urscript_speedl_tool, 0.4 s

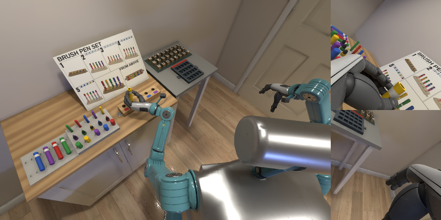R 557 602 492, 0 100 0, -10 0 99, 96, tips 15 -12 123, 21 106 124, 4 106 125. L -144 626 525, -53 1 84, 84 0 53, 13, tips 15 -33 124, 21 -60 126, 4 -61 125. Base. Camera 742, 5 82 56, 100 -6 0

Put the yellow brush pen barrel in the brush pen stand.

speedl(in_tool([0.000, 0.000, 0.000, 0.00, 0.00, 0.00]), a=5) # right
rq_move(0) # right
set_thumb([0.000, 0.000, 0.000]) # right
set_index([0.000, 0.000, 0.000]) # right
set_middle([0.000, 0.000, 0.000]) # right
speedl(in_tool([-0.024, -0.002, 0.005, 0.00, 0.05, -0.03]), a=5) # left
rq_move(255) # left
set_thumb([0.000, 0.002, 0.003]) # left
set_index([0.000, 0.000, 0.000]) # left
set_middle([0.002, 0.003, -0.003]) # left
set_base([0.000, 0.000, 0.000])
